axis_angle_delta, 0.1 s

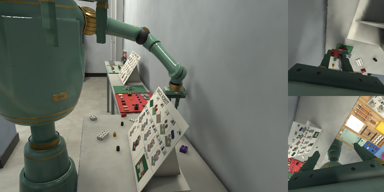R 452 -148 528, 0 0 -100, 0 -100 0, 110. L 377 515 135, -8 10 -99, -74 -68 0, 31. Base. Camera 797 -432 567, -51 79 -34, 83 55 6

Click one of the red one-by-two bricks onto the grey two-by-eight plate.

right position: -0.1 0.0 0.0; rotation: -0.48 -0.87 0.09 0.1
left position: -4.2 1.9 1.6; rotation: -0.35 0.30 0.89 1.1; gripper: 0.0
base: 0.0 0.0 0.0
